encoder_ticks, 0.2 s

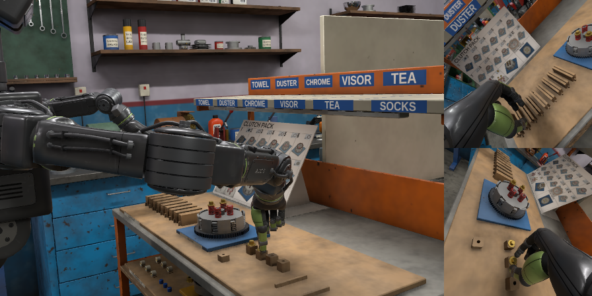R joints 81 58 -93 91 107 -47 -37, 513 -239 46, 0 0 -100, 50 87 0, 7, tips 15 31 124, 15 63 126, 7 43 74, -10 40 66, -21 39 60. L joints 95 76 -87 122 76 -65 35, 448 282 172, -2 -1 -100, -97 25 2, 21, tips 15 -29 125, 24 -65 126, 6 -64 125, -10 -41 66, -21 -39 59. Torso joints 430. Base. Camera -30 -1052 398, 48 87 -14, 87 -49 -5
2969,2713,985,3084,3264,1514,1624,7,15,31,124,15,63,126,7,43,74,-10,40,66,-21,39,60,3126,2911,1059,3434,2909,1308,2450,21,15,-29,125,24,-65,126,6,-64,125,-10,-41,66,-21,-39,59,430,0,0,2048

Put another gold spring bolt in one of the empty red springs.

2970,2713,985,3086,3262,1515,1627,8,15,31,124,15,63,126,6,44,74,-10,40,66,-21,39,59,3126,2911,1059,3434,2909,1309,2450,21,15,-29,125,24,-64,126,6,-64,125,-10,-41,66,-21,-39,59,430,0,0,2048
